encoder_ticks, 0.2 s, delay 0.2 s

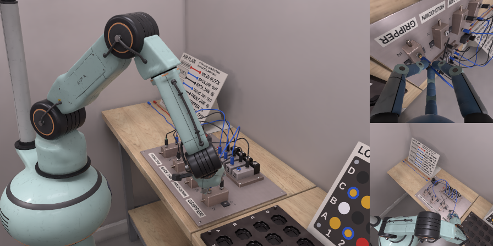R joints 63 39 111 56 61 -137, 334 -294 102, 51 49 -70, 65 31 69, 8, tips 0 -16 147, 9 5 148, -9 4 147. Torso joints 318. Camera -279 -1015 755, 53 73 -44, 81 -59 -2
2763,2492,3313,2687,2743,488,8,0,-16,147,9,5,148,-9,4,147,318

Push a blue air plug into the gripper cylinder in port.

2764,2497,3312,2689,2740,484,4,0,-16,147,7,4,147,-7,4,146,318
